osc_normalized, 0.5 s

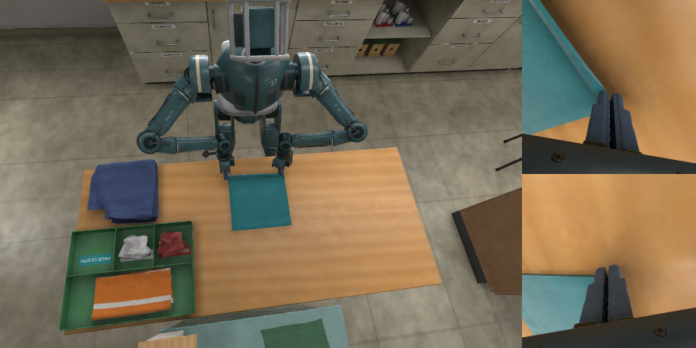R 328 -144 24, 41 0 -91, -91 0 -41, 2. L 327 126 26, 31 0 -95, -68 70 -22, 2. Base. Camera 854 -139 1323, -37 12 -92, 11 99 8

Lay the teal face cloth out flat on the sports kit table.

[-0.007, 0.004, -0.004, 0.004, 0.000, 0.002, 0.63, -0.006, 0.003, -0.007, -0.003, -0.004, -0.004, 0.60, 0.000, 0.000, 0.000]
